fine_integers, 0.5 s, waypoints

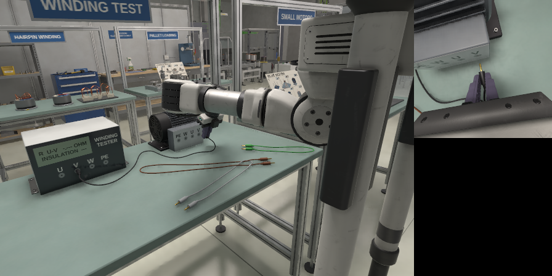R 863 -178 60, 42 0 -91, -1 -100 0, 12. Base. Camera -5 483 442, 75 -57 -34, -62 -78 -5
86345,-17822,5960,30673,-103,6727,1158,0,0,0

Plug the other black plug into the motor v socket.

86919,-17766,5852,30638,-112,6940,0,-3,-1,0
